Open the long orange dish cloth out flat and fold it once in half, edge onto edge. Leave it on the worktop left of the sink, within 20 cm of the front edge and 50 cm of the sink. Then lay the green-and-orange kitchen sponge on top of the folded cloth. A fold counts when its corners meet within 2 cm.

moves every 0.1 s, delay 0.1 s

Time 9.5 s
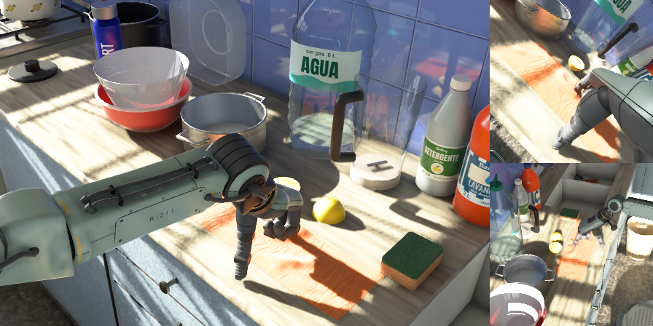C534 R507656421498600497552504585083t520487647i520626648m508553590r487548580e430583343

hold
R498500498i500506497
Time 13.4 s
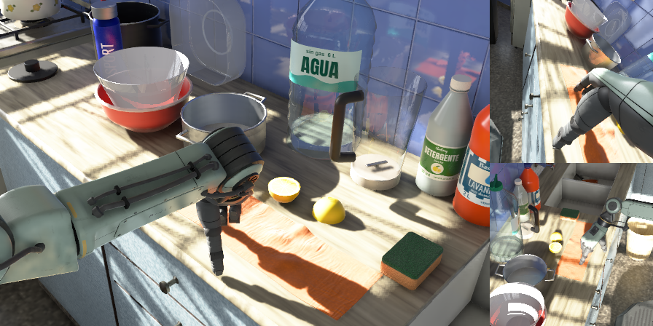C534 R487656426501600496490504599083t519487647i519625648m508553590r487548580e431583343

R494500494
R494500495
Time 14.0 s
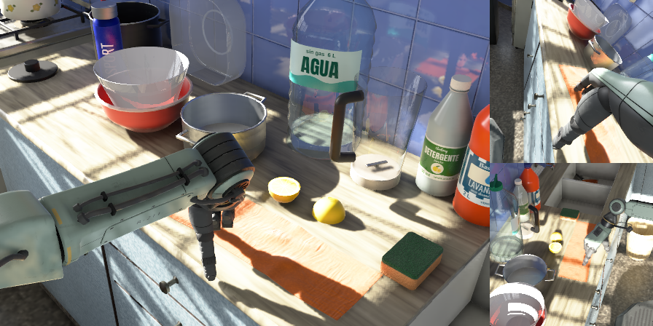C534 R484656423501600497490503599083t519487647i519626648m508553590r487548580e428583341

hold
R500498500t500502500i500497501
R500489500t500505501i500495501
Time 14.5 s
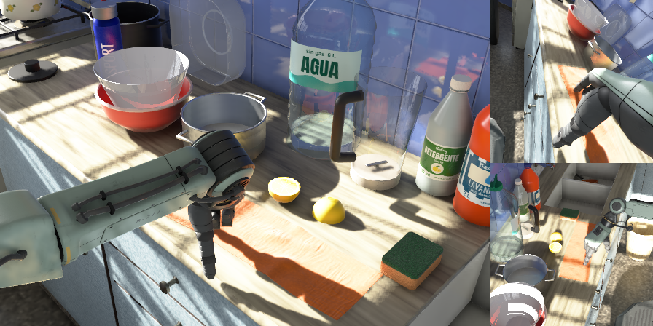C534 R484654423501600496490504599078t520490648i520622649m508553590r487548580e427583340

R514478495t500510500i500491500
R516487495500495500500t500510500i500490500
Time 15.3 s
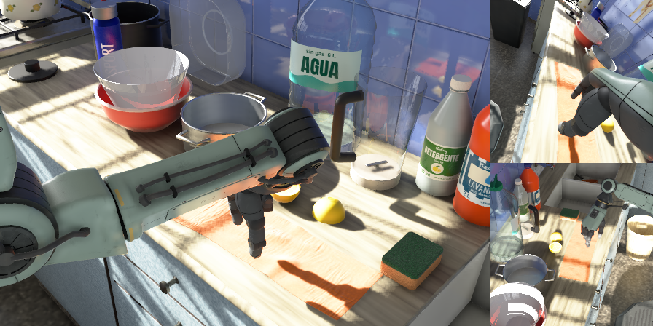C534 R503645417501600498463502593040t520515649i520596650m508553590r487548580e443584352

R543499486500483500500t500509500i500495500
R542498486500483500500t500503500i500495500
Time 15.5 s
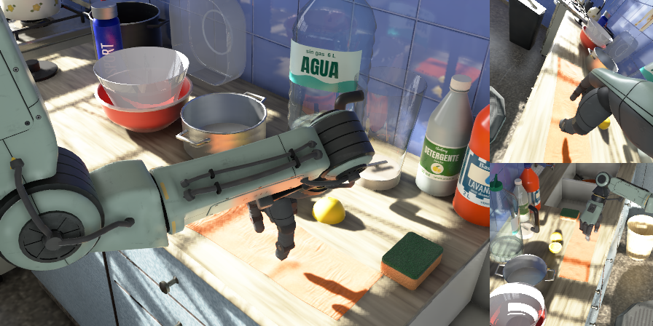C534 R512645414501600499451501587030t520521649i520589650m508552589r487548580e453582356

R540498486500483501500t500503500
R532499489500485501500
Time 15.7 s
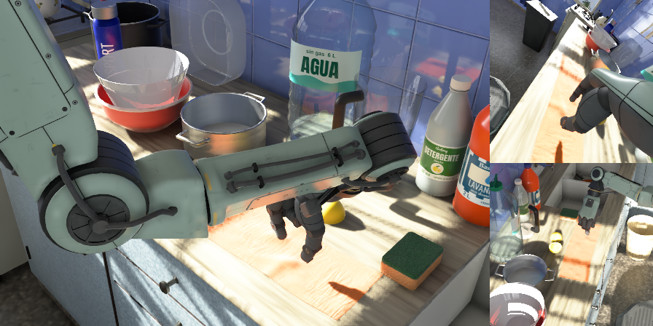C534 R522644410501600500440501580025t520525649i520587650m508552589r487548580e464580359

R523500492500488500500t501511498i501489498m500500498r500501497
R517502492500493499500t500502500i500499500m500500501r500501500
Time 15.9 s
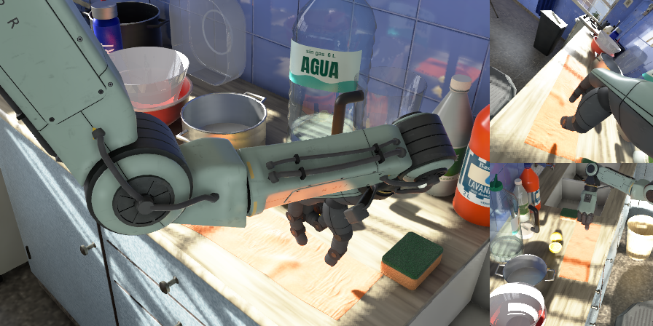C534 R529644408499600500431499572023t520526649i520585650m508552589r487548580e474576361

R517503491m500500501r500500501
R516506489
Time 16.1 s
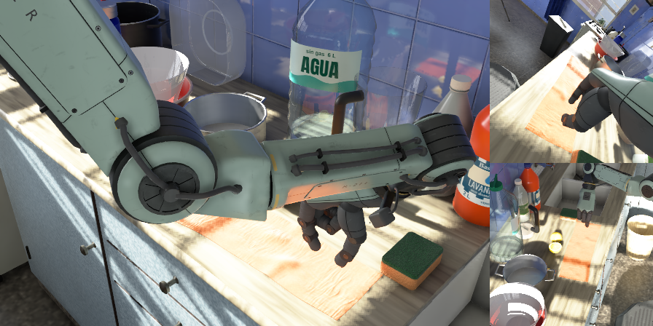C534 R533645406500600501426499568015t520532648i521580649m508552588r487549578e479574362

R514507489
R508505493
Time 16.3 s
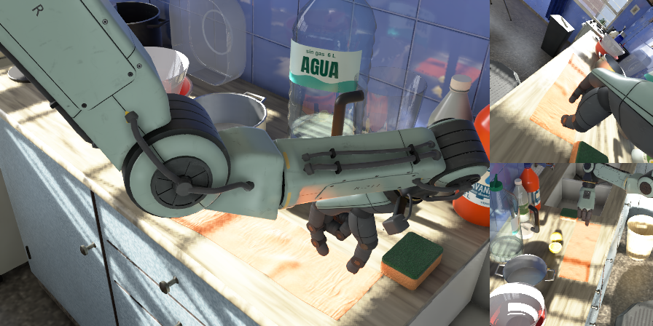C534 R537646404500600500426500568020t520529649i520583650m508552590r487549580e483572362

hold
hold
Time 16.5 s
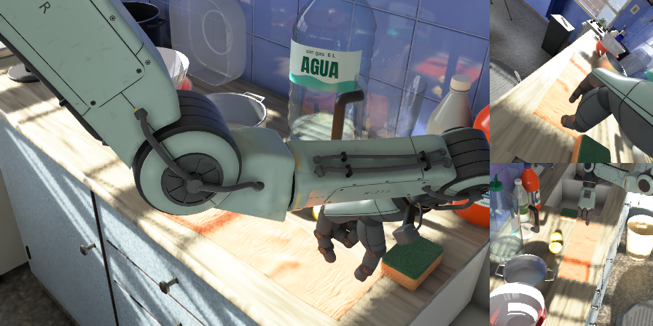C534 R539647402500600501426500568020t520529649i520584650m508552590r487548580e485571362

hold
hold
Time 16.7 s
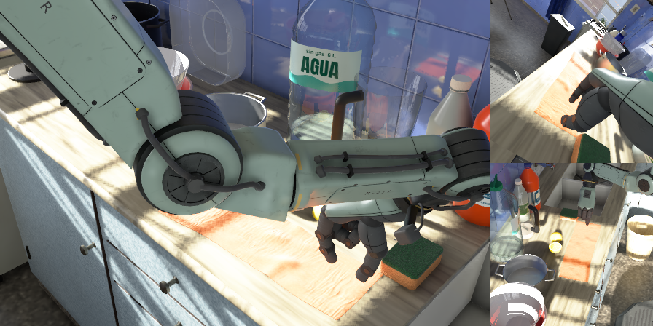C534 R539647402500600500426500568020t520528649i520584650m508552590r487548580e484571362

R501508499
R501516498500500501500
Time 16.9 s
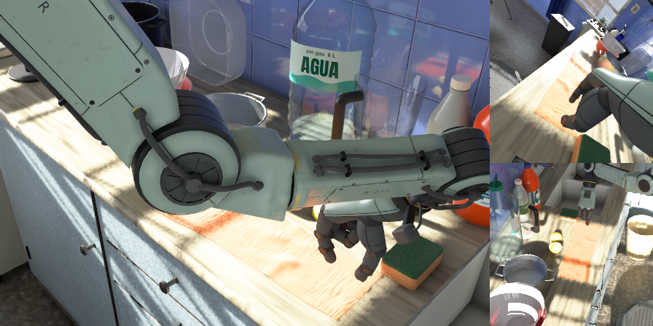C534 R539647402500600500426500568020t520528649i520584650m508552590r487548580e484571362

R500516499
R500513500500501500500
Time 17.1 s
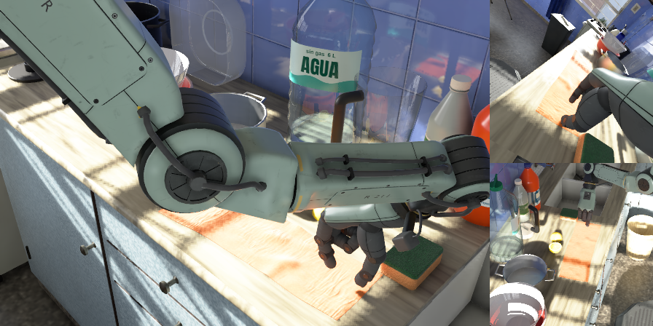C534 R539651401499600500426499568020t520528649i520584650m508552590r487548580e486571362

R500511500
R500509499
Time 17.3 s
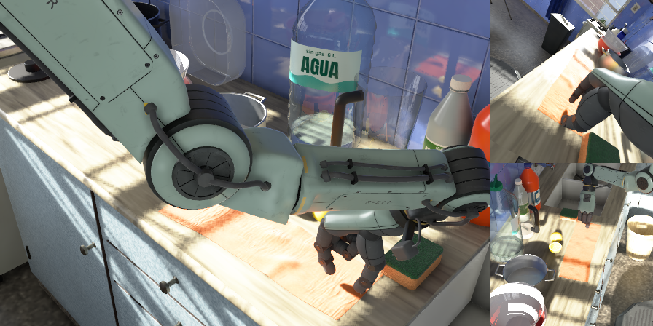C534 R539654402499600500427499568020t520528649i520584650m508552590r487548580e487570363

R500505499
R500502500
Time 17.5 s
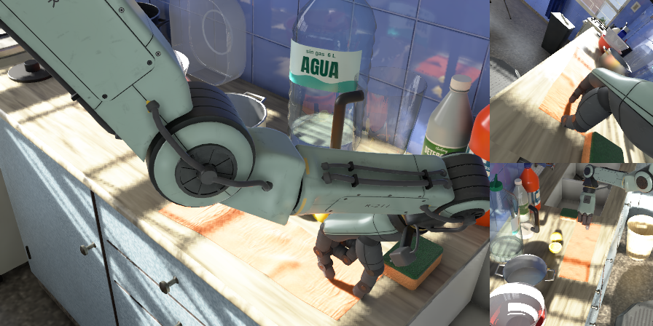C534 R539656401499600500427499568020t520528649i520584650m508552590r487548580e488569363

Rt500499500
hold
Rt500502500i500498500
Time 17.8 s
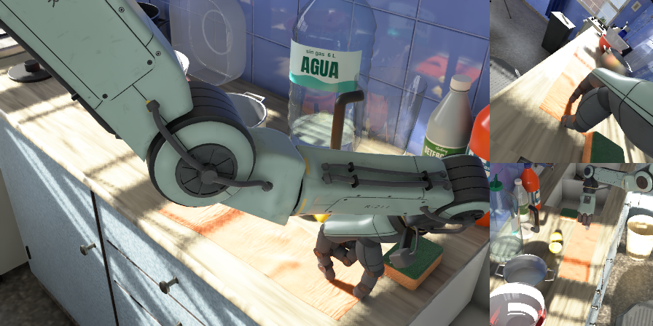C534 R539656401500600500427500568020t520529649i520584650m508552590r487548580e488569363

Rt500505500i500495500
hold
Rt500505500i500495500
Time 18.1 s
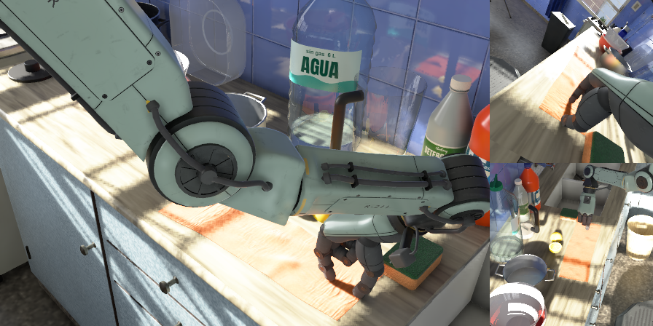C534 R539656401500600500427500568018t520530649i520582650m508552590r487548580e488569363

Rt500504500i501495500
Rt500504500i501495500
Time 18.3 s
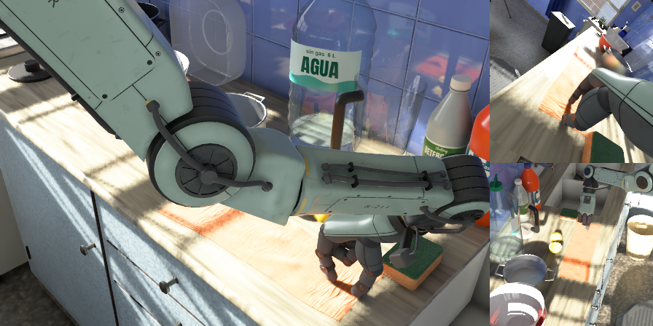C534 R539656401500600500427500568013t520533649i520579650m508552590r487548580e488569363

Rt500504500i501495500
Rt500504500i500495500
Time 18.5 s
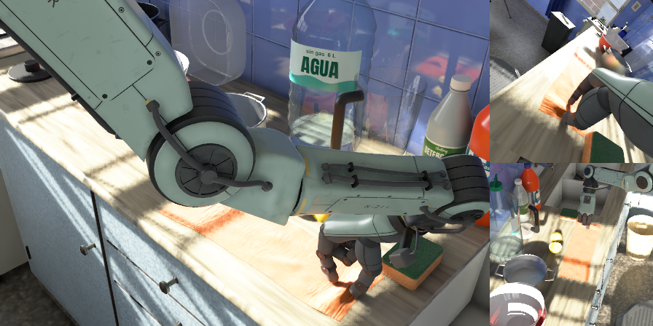C534 R539656401500600500427500568009t520536649i521576650m508552590r487548580e488569363

Rt500504500i500495500
Rt500505500i500494500
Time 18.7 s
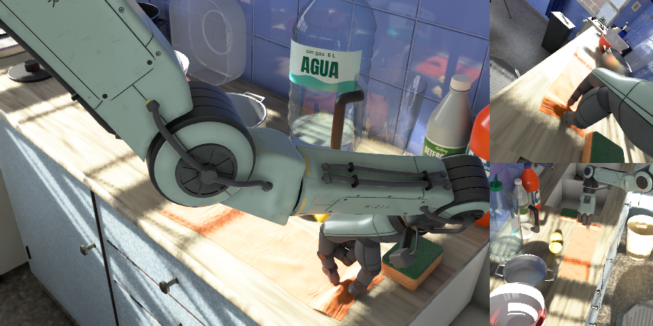C534 R539656401500600500427499568006t520538649i521573650m508552590r487548580e488569363

Rt500505500i501494500
Rt500505500i501494500
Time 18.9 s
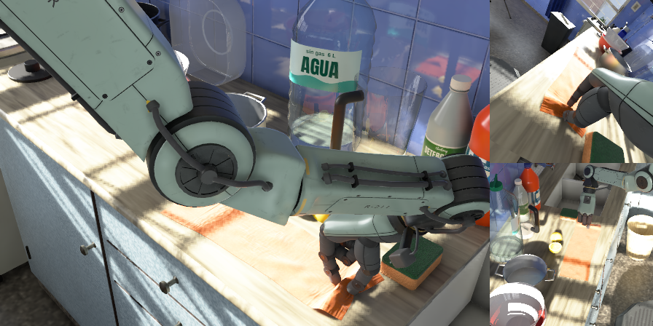C534 R539656401499600500427499568002t520540649i521571651m508552590r487548580e488569363

Rt500506500
Rt500505499i500498499
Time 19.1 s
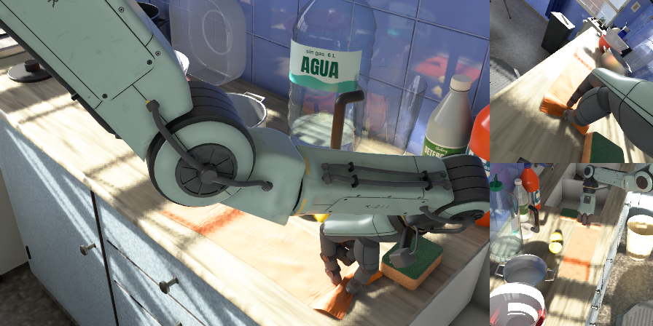C534 R539656401499600500427499568001t520541649i521569651m508552590r487548580e488569363

Rt500508498i501491498m500500499r500500499
Rt501512496i502486496m500500496r500500497
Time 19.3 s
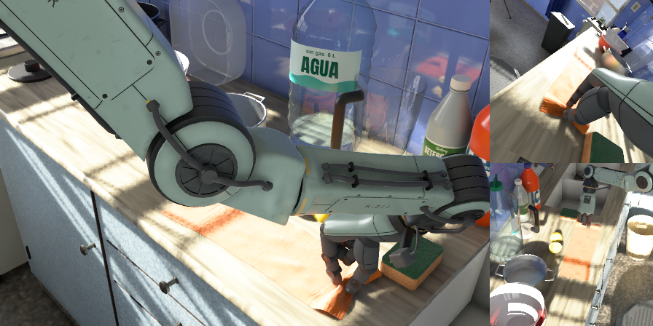C534 R539656401499600500427499568000t520542650i521570652m508552590r487548580e488569363

Rt501513496i503484496r500500496
Rm500500496r500500496
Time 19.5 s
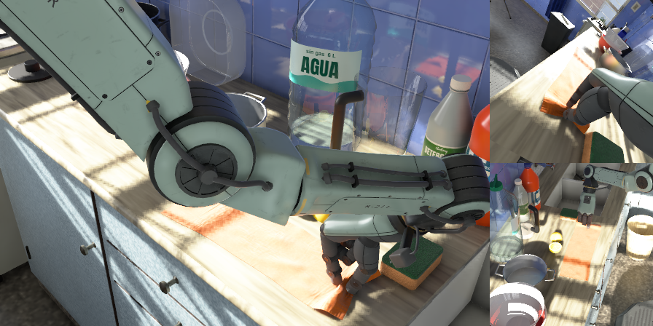C534 R539656401499600500427499568000t519542650i521569652m508552588r487549579e488569363

Rm500500496r500500497
Rt503512497m500500496r500500497
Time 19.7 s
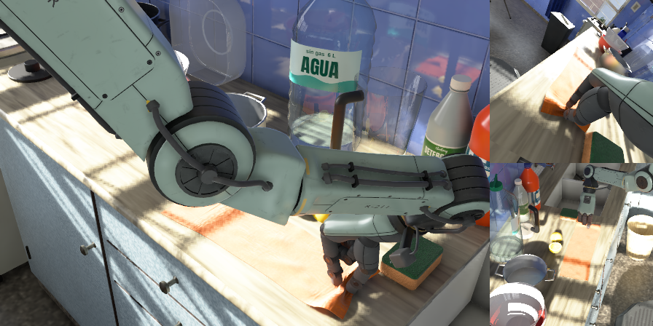C534 R539656401499600500427499568000t517543649i523566651m508552585r487549576e488569363

Rm500500496r500500497
Rm500500496r500501497
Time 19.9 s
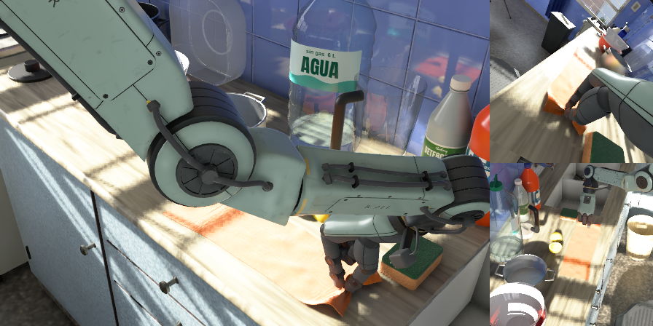C534 R539656401499600500427499568000t518545649i523563651m508552583r487549574e488569363

R499498501i501489496m500500496r500501497
R497486503500499500500t502510497m500500497r500501497
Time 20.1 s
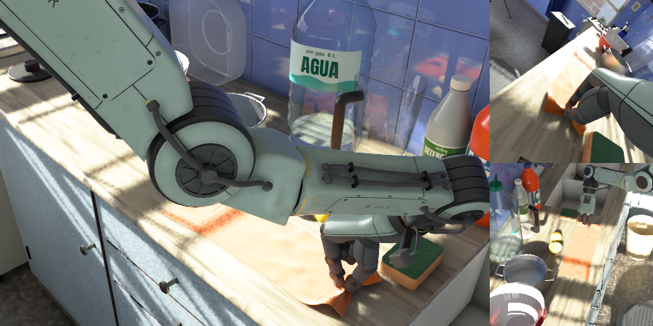C534 R539656401500600500427499568000t518546649i523563651m508553580r487549572e488569363

R494474505m500501497r500501497
R490467508500499500500
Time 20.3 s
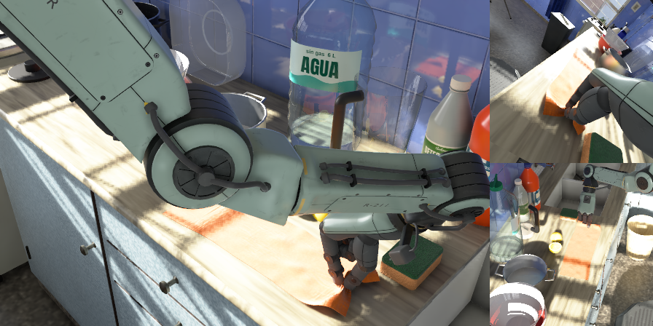C534 R539653402500600500427499568000t518546649i522564651m508553578r487550570e486570363

R486465512500499500500m500501499r499502499
R480465518500499500500
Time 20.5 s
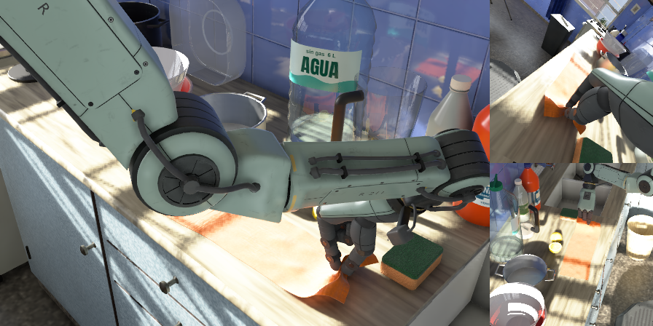C534 R537646403500600500426500567000t518546648i522564651m508553576r487550568e482572362

R475467523
R470472527
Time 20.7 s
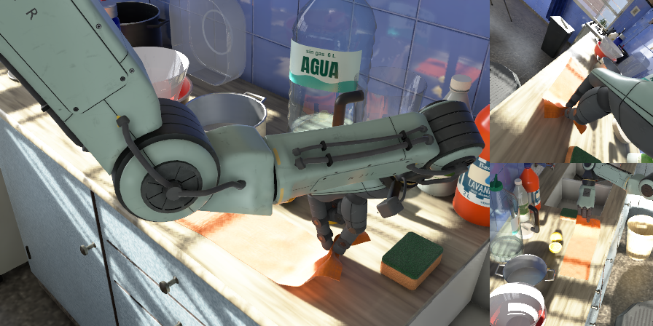C534 R533639407501600500426500567000t518546648i522564651m508554576r486552568e478574363

R466479530
R462488533
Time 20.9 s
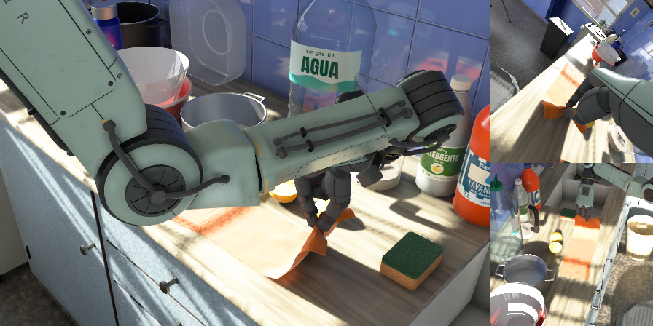C534 R527632413501600500426501567000t518546648i522564651m508554576r486552568e473576364

R461496534
R462502534
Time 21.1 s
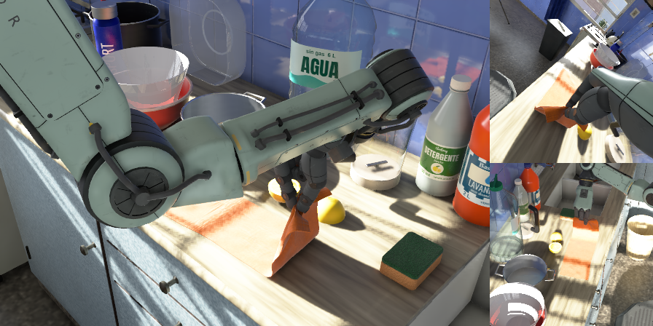C534 R518629420501600500426501567000t518546648i522564651m508554576r486552568e468578365

R463507534
R465511531
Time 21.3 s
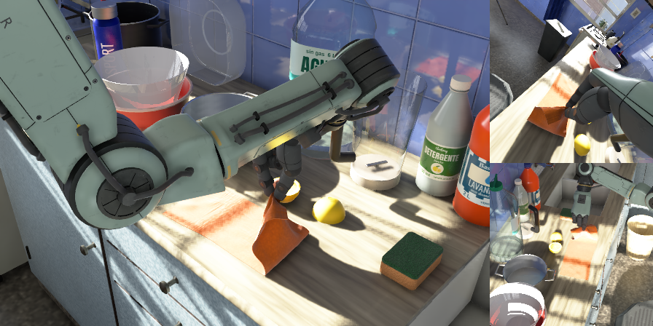C534 R510629428501600500426501567000t518546648i522564651m508554576r486552568e464579365

R467514528
R469518527
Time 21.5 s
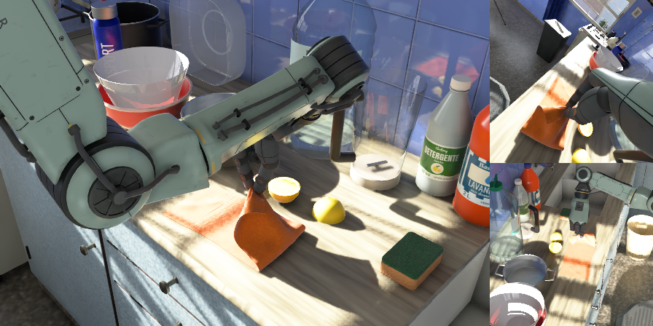C534 R502632434500600499425501567000t518546648i522564651m508554576r486552568e460580366

R472520525
R477518521
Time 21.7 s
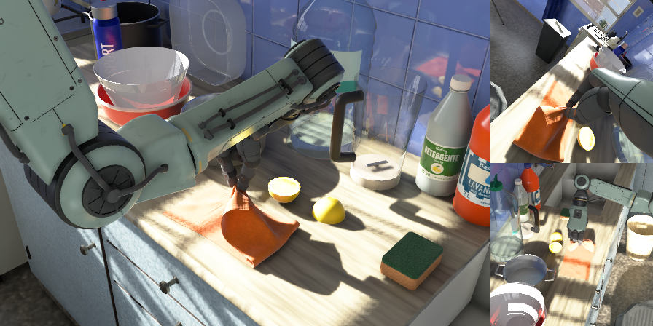C534 R495636440500600499425501567000t518546648i522564651m508554576r486552568e458580367

R483514515
R491507508
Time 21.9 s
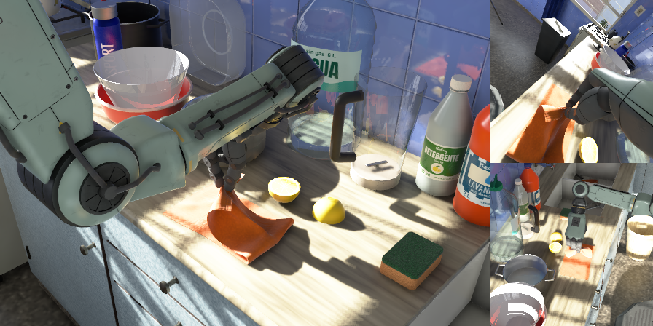C534 R490640445500600499425501567000t518546648i522564651m508554576r486552568e456580368

hold
R500500500
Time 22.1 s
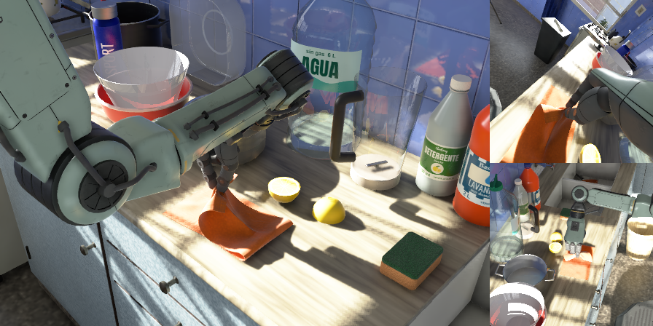C534 R488642447500600500425500567000t518546648i522564651m508554576r486552568e455580368

hold
hold
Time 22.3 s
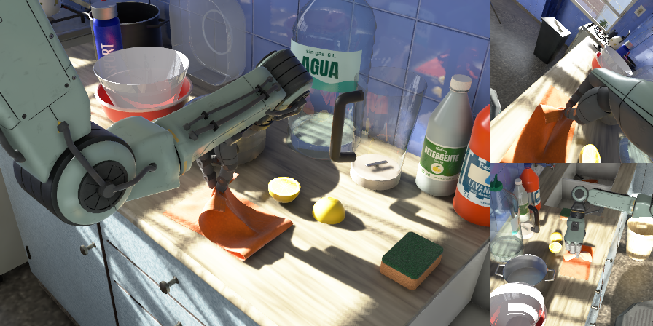C534 R488641447500600500426500567000t518546648i522564651m508554576r486552568e455580368

hold
hold
R495504504496503497500
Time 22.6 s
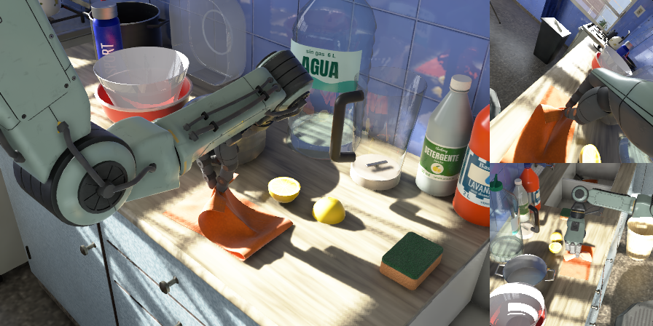C534 R488642447500600500426500567000t518546648i522564651m508554576r486552568e455580368

R490508509493507493500
R486509511492508492500
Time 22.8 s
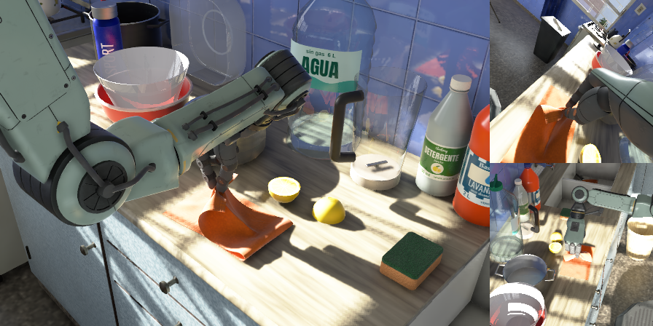C534 R487642448502600498427503568000t518546648i522564651m508554576r486552568e455580368

R486509511492508492500
R488509510492507492500
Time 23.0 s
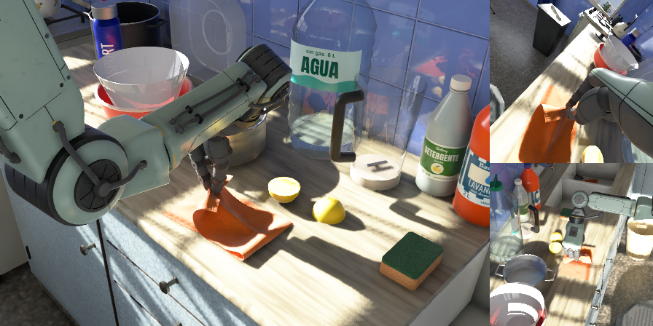C534 R484644450507599491432512572000t518546648i522564651m508554576r486552568e452581369

R490508509494507493500
R494505505497504496500
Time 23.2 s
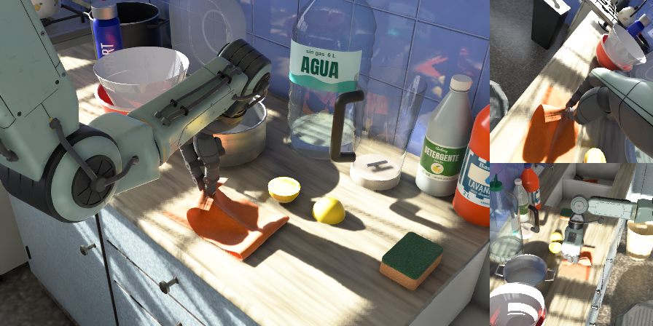C534 R482646452513598484437521575000t518546648i522564651m508554576r486552568e451581370

hold
R500500500
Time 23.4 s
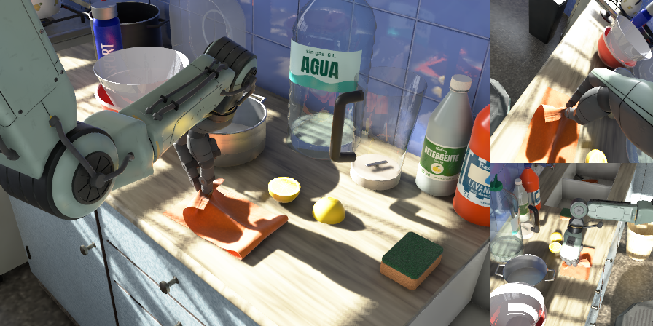C534 R480648453516597480440525576000t518546648i522564651m508554576r486552568e450581370

hold
hold
hold
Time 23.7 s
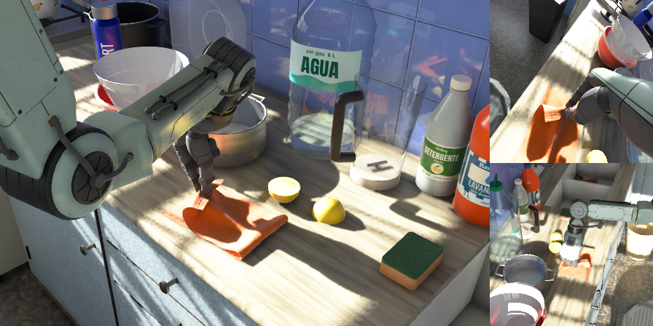C534 R480648453516597481440525576000t518546648i522564651m508554576r486552568e450581370

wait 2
R501500501
R502500502i502489496
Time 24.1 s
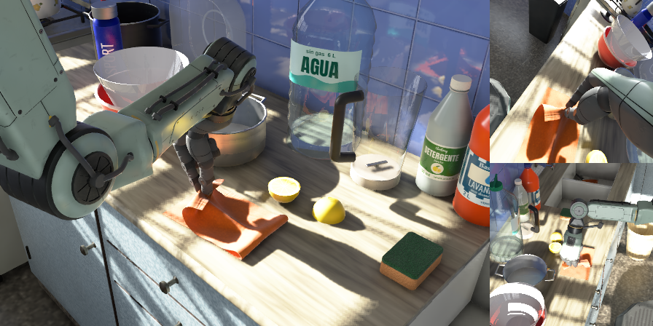C534 R480648453516597481440525576000t518546648i522564651m508554576r486552568e450581370

Rt503503498i501495498m500499503r501499502
Rt502492500i499508500m500499507r501497507
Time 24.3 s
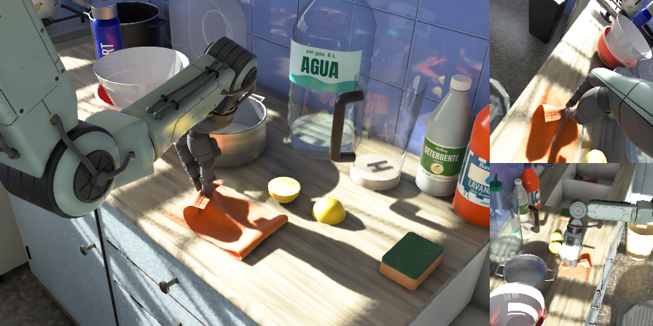C534 R481648454516597481440525576000t518547648i522565651m508554576r486552568e450581371

Rt502485501i497519501m500497510r500499508
Rt501485501i498518500m500499509r500499507
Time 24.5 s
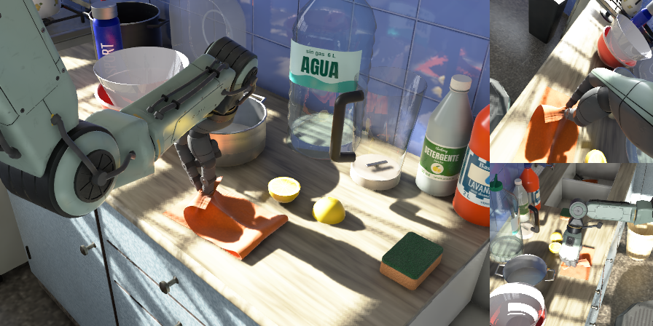C534 R481648454516597481440525576000t519542648i522568650m508552581r487550573e450581371

Ri499510499r500499506
hold
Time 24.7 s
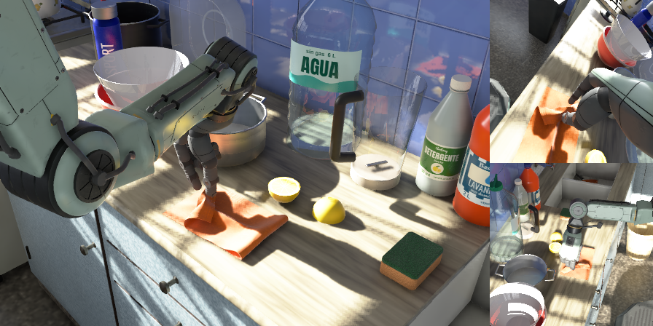C534 R481648454516597481440525576015t520532649i520581651m508551587r487550577e450581371

Rt500499500m500501502
hold
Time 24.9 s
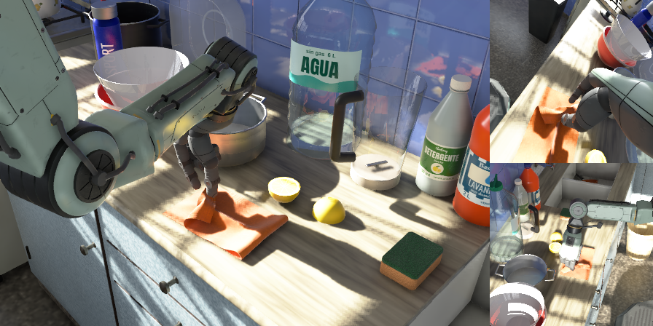C534 R481648454516597481440525576018t520530649i520582650m508552589r487549580e450581371

hold
hold
R501497499501500501500t500497500i499503500
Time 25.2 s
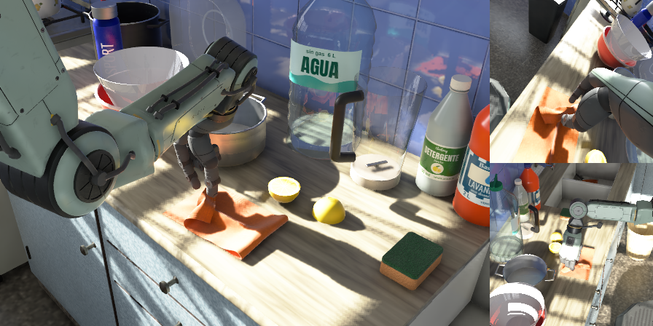C534 R481648454516597481440525576018t520530649i520583650m508552589r487549580e450581371

R502496499503500503500t500493500i499506500
R503498498507500506500t500490500i499509500
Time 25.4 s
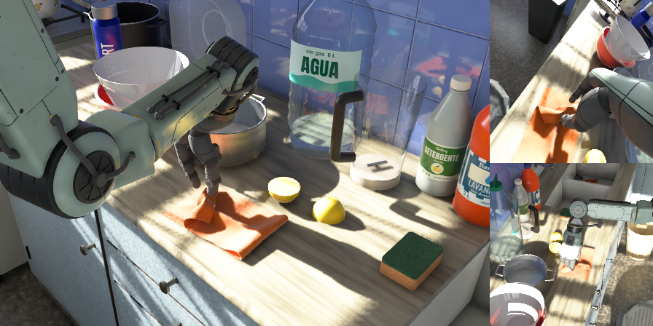C534 R481647454515597482440523577021t519528649i520584650m508552590r487549580e450581371

R504501496511500509500t500489500i500510500
R505502496513500511500t500489500i500511500
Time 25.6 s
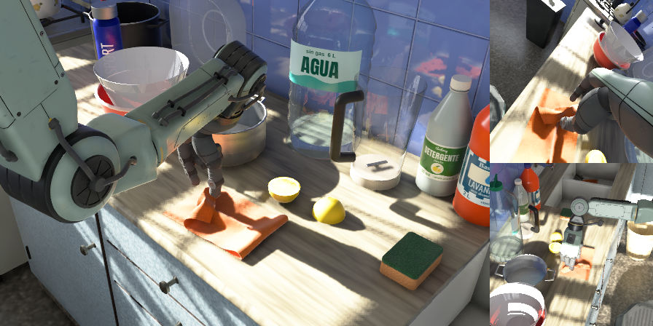C534 R482647453509599488439515578030t519522649i519590650m508553590r487549580e451581369

R506503496513500511500t500490500i500509500
R506503496513500510500t500494500i500506500
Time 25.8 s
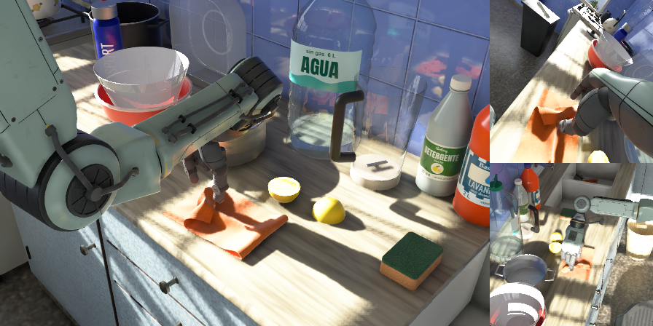C534 R482647453501600499438501579041t519515649i520598650m508553590r487549580e451581367

R505504497511500508500
R502503498506500505500
